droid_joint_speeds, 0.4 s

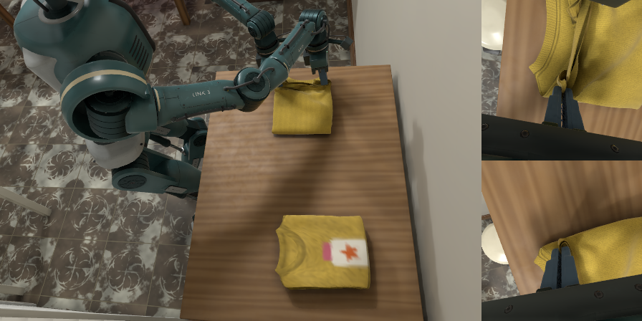R joints 67 2 -72 42 47 -88 65, 604 -105 41, 10 -25 -96, -45 -88 18, 3. L joints 66 13 -87 81 68 -69 43, 474 -46 41, 9 -25 -96, -44 -88 19, 4. Torso joints 404. Base. Camera 243 -719 921, 2 46 -89, 93 -34 -16

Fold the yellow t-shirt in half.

[0.01, -0.11, -0.01, -0.17, -0.02, 0.06, -0.04, 1.00, -0.04, 0.05, 0.01, -0.03, 0.03, 0.06, -0.11, 1.00, 0.000, 0.000, 0.000, 0.000]
